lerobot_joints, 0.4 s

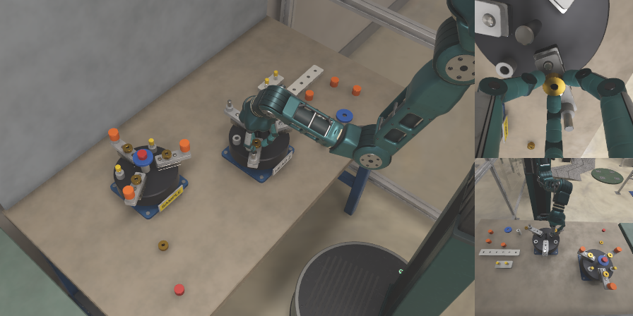R joints -10 10 104 -26 -83 -142, 481 22 136, 0 0 -100, -85 53 0, 25, tips 0 -21 153, 18 11 153, -17 10 153. Torso joints 810. Camera 120 824 1221, 28 -53 -80, -88 -48 1
{"j1.pos": -10.0, "j2.pos": 9.8, "j3.pos": 103.8, "j4.pos": -25.9, "j5.pos": -82.5, "j6.pos": -141.9, "grip.pos": 17, "thumb_x.pos": 0.0, "thumb_y.pos": -20.9, "thumb_z.pos": 152.6, "index_x.pos": 18.3, "index_y.pos": 10.6, "index_z.pos": 153.4, "middle_x.pos": -17.4, "middle_y.pos": 10.0, "middle_z.pos": 153.3, "t1.pos": 810.4}

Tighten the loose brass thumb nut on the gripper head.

{"j1.pos": -10.1, "j2.pos": 9.8, "j3.pos": 103.9, "j4.pos": -26.2, "j5.pos": -82.7, "j6.pos": -141.1, "grip.pos": 5, "thumb_x.pos": 0.0, "thumb_y.pos": -9.4, "thumb_z.pos": 147.1, "index_x.pos": 2.7, "index_y.pos": 1.5, "index_z.pos": 144.6, "middle_x.pos": -1.7, "middle_y.pos": 0.9, "middle_z.pos": 144.5, "t1.pos": 810.4}
